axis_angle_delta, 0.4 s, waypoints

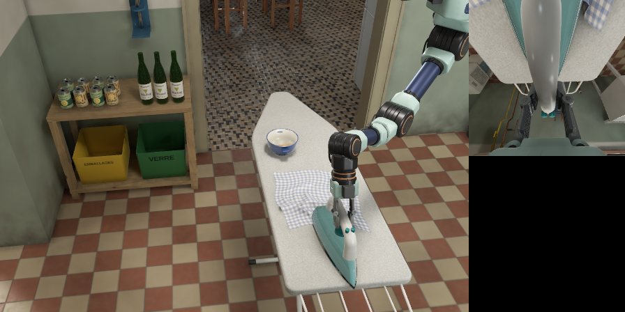R 519 430 999, 4 38 -92, -99 11 0, 28. Base. Camera 1014 1285 1985, -15 -77 -62, -98 21 -2

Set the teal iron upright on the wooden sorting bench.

position: -0.1 0.0 0.5; gripper: 0.0
base: 0.0 0.0 0.0
